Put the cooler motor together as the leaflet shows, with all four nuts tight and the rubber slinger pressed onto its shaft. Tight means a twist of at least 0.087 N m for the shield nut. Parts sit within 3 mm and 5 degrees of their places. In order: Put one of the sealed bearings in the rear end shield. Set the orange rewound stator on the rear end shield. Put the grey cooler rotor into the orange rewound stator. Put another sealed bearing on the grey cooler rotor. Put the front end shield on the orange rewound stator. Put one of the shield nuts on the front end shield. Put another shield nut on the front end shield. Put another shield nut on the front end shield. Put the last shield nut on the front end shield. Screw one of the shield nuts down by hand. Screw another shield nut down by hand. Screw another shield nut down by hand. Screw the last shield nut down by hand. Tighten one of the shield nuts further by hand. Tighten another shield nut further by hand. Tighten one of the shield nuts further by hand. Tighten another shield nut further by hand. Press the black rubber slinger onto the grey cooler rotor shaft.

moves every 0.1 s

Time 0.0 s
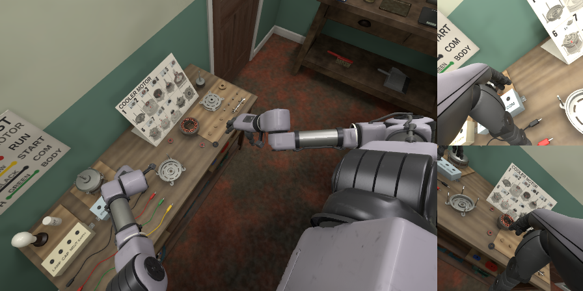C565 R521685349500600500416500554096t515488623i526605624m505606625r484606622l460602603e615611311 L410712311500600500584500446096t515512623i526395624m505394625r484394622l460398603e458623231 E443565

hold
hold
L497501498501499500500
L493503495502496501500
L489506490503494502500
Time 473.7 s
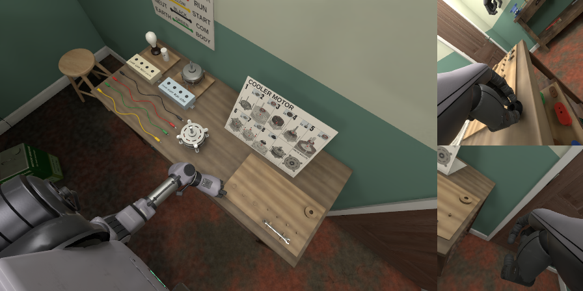C569 R600685188499600500575501566008t515530609i522563609m505543574r489540566l473538559e551603104 L503729283537593504417531546016t514469624i522439625m505436626r489460563l473462557e427647240 E540569

Lr500500497l500500498
hold
Lr500499497l500500498
L499499499
L498496499
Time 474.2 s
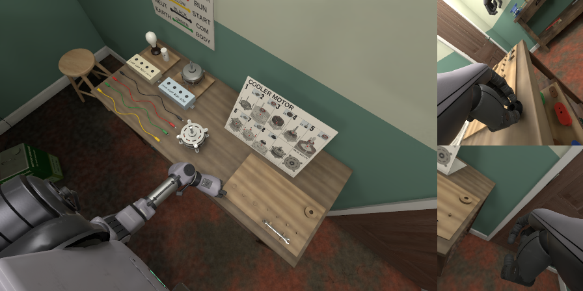C569 R600685188499600500575501566008t515530609i522563609m505543574r489540566l473538559e551603104 L502729283537593504417531545016t514469624i522439625m505436626r488459559l473462554e427647240 E540569

L497488499t502489497i500506498m500507497r500499498l500499498
L497482500t502490498i500505499
L498486500r500499498l500499498
Lr500499499
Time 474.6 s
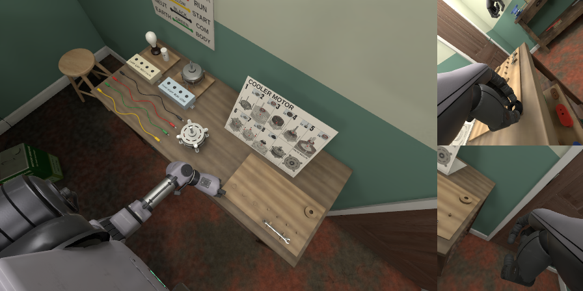C569 R600685188499600500575501566008t515530609i522563609m505543574r489540566l473538559e551603104 L501723283537593504416531545016t515469624i522439625m505436626r488458557l473461552e424646237 E540569

Lt501490497r500499499l500499499
hold
L500499501
L497494510499500502500
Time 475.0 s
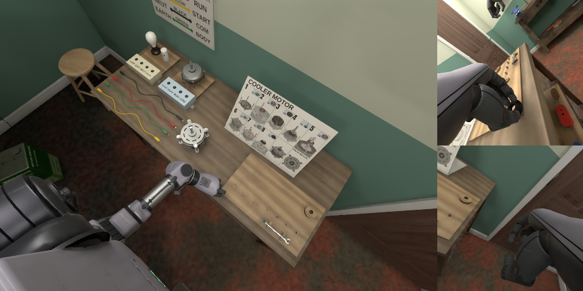C569 R600684188499600500575501566008t515530609i522563609m505543574r489540566l473538559e551603104 L501722283537593504416531545016t515468624i522438625m505436626r488457556l472460551e424646237 E540569

L492489521499500505500
L487483533499500506500
L485478540499499506500
L483476545499499506500
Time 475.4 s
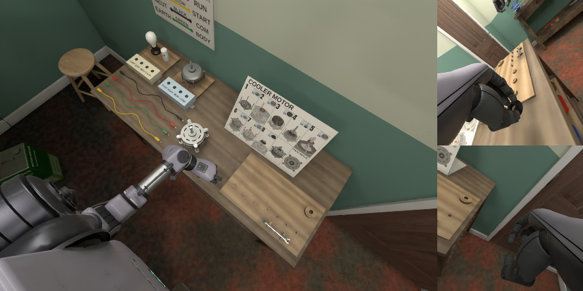C569 R600685188499600500575501566008t515530609i522563609m505543574r489540566l473538559e551603104 L495714298528596503414524544016t515468624i522438625m505436626r488457556l472460551e420646247 E540569

L482477546499500506500
L482477546499500505500
L482477547499499505500
L482478547499499506500
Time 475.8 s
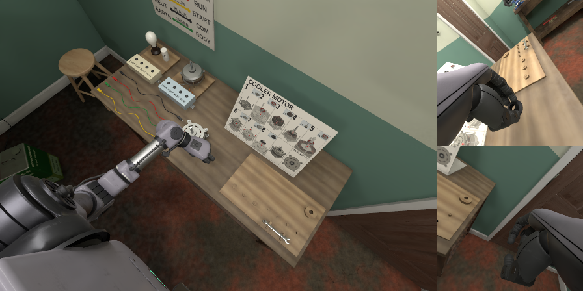C569 R600685188499600500575501566008t515530609i522563609m505543574r489540566l473538559e551603104 L487705318520598501412518543016t515468624i522438625m505436626r488457556l472460551e414643264 E540569

L482478547499500506500
L483479547499500506500
L483480546499499506500t500490497i500506498m500506497
L482481548499499506500
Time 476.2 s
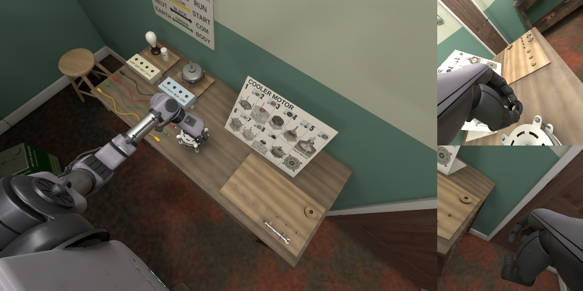C569 R600685188499600500575501566008t515530609i522563609m505543574r489540566l473538559e551603104 L479696338512599500410511542016t514468624i522438625m505436626r488457556l472460551e412636282 E540569

L481485546499499506500
L484492539499499506500
L489499530499500506500
L495502516500500505500t502489497m500508497
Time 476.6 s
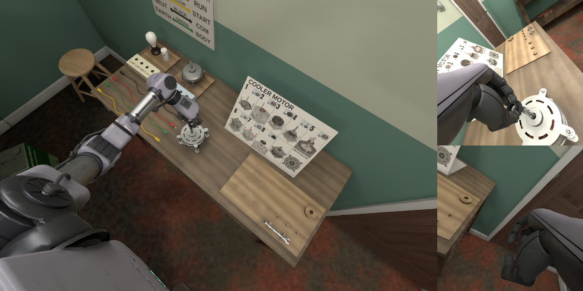C569 R600685188499600500575501566008t515530609i522563609m505543574r489540566l473538559e551603104 L473693353504600498409504542016t514468624i522439625m505436626r488457556l472460551e418632294 E540569

L499501505t502487496i499507498
L499501500t502488497
Lt502490497i500505498m500507497
hold
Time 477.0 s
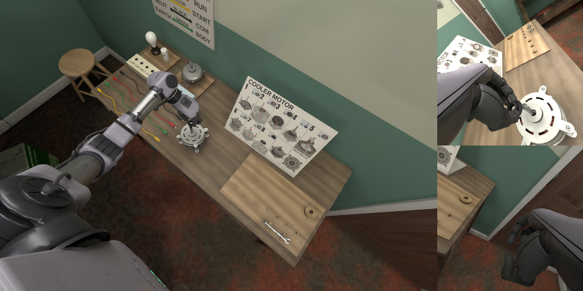C569 R600685188499600500575501566008t515530609i522563609m505543574r489540566l473538559e551603104 L472693354502600498409503542016t514468624i522438625m505436626r488457556l472460551e420631295 E540569

L498502494499500499500
L496504488
L496506489499500500500
L499505496
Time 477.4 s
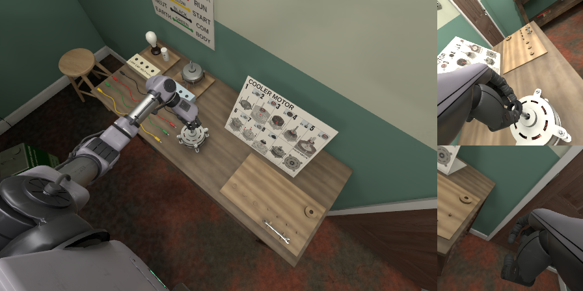C569 R600685188499600500575501566008t515530609i522563609m505543574r489540566l473538559e551603104 L471695350503600497409504542016t515468624i522438625m505436626r488457556l472460551e417632293 E540569

L501505500
L501506500
L501506499
L501505500
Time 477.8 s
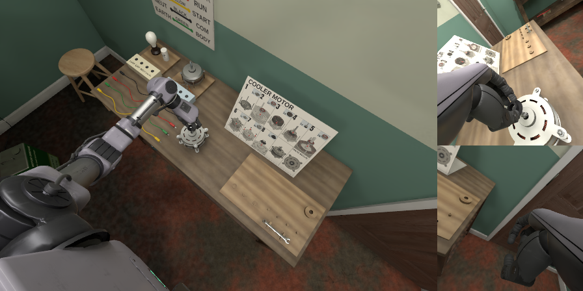C569 R600685188499600500575501566008t515530609i522563609m505543574r489540566l473538559e551603104 L472697350503600497409504542016t515468624i522439625m505436625r488457556l472460551e418633293 E540569

L500505500
L500505500
hold
hold
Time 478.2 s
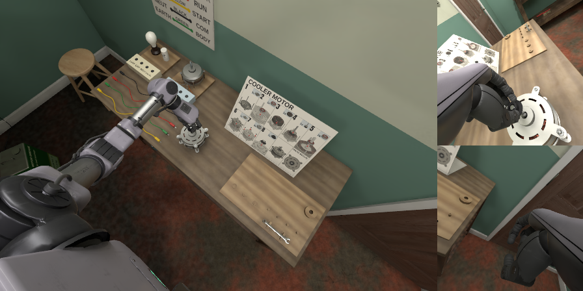C569 R600685188499600500575501566008t515530609i522563609m505543574r489540566l473538559e551603104 L472699350503600497409504542015t515468624i522439625m505436625r488457556l472460551e419633293 E540569

hold
L500508499t501488497i500506499m500507498
L500516499t502482494i499509497m500510496
L500520499
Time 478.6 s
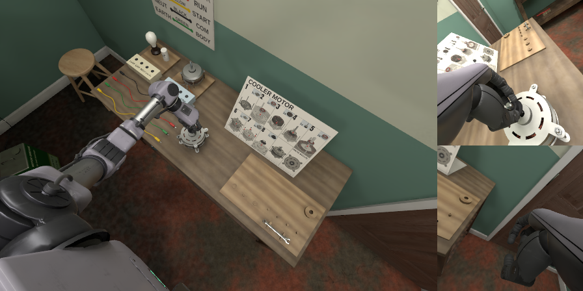C569 R600685188499600500575501566008t515530609i522563609m505543574r489540566l473538559e551603104 L472703350503600497409504541015t515468624i522439625m505436626r488457556l472460551e421634293 E540569

L500518500t502481494
L500514500
L500510500
L500508500
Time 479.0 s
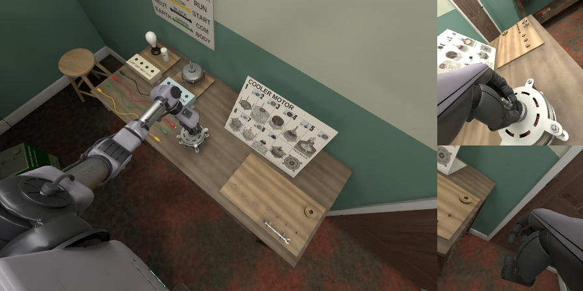C569 R600685188499600500575501566008t515530609i522563609m505543574r489540566l473538559e551603104 L472708350503600497409504542015t514468624i522439625m505437626r488457556l472460551e425634293 E540569

L500508500
Lt503479492i499511496m500512495
Lt502480492i499510497m500509497
Lt501478491i499512497m500509497
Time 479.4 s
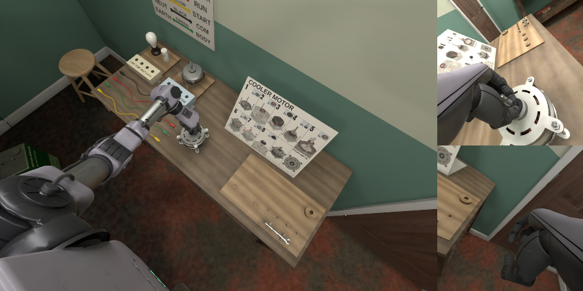C569 R600685189499600500575501566008t515530609i522563609m505543574r489540566l473538559e550603104 L472709351504600498409504542004t519462622i522440624m505445623r488457556l472460551e426634293 E540569

Li499513496m500507497
Lt496507502i500497501m500497503r500503510l501502508
Lm500500503
hold
